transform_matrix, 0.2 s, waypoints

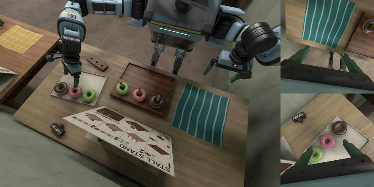R 607 -451 920, 43 -24 -87, -50 -87 0, 99. L 402 261 1025, 0 0 -100, 0 -100 0, 110. Base. Camera 821 25 1509, -40 -14 -91, -34 94 0
right matrix: 0.753 -0.498 0.431 0.607 -0.434 -0.867 -0.245 -0.451 0.495 -0.002 -0.869 0.920; gripper: 0.099
left matrix: 1.000 0.000 0.001 0.402 0.000 -1.000 0.000 0.261 0.001 0.000 -1.000 1.025; gripper: 0.110
base: 0.000 0.000 0.000

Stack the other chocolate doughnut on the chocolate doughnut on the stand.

right matrix: 0.718 -0.557 0.417 0.621 -0.483 -0.831 -0.277 -0.490 0.501 -0.003 -0.866 0.913; gripper: 0.096
